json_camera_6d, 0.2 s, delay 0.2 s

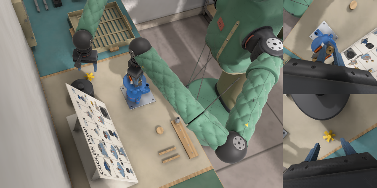R -268 -127 1521, -5 53 85, -100 -7 -2, 68. L -14 -65 1358, -4 53 85, -53 71 -47, 24. Base. Camera 1306, 5 -53 -85
{"right": {"position": [-0.268, -0.127, 1.521], "rotation": [-0.046, 0.847, -0.530, -0.998, -0.065, -0.018], "gripper": 0.068}, "left": {"position": [-0.014, -0.065, 1.358], "rotation": [0.847, 0.468, -0.252, -0.530, 0.706, -0.469], "gripper": 0.024}, "base": [0.000, 0.000, 0.000]}

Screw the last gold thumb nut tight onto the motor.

{"right": {"position": [-0.268, -0.128, 1.521], "rotation": [-0.046, 0.846, -0.530, -0.998, -0.066, -0.019], "gripper": 0.068}, "left": {"position": [-0.015, -0.063, 1.357], "rotation": [0.982, 0.180, -0.059, -0.183, 0.824, -0.536], "gripper": 0.039}, "base": [0.000, 0.000, 0.000]}
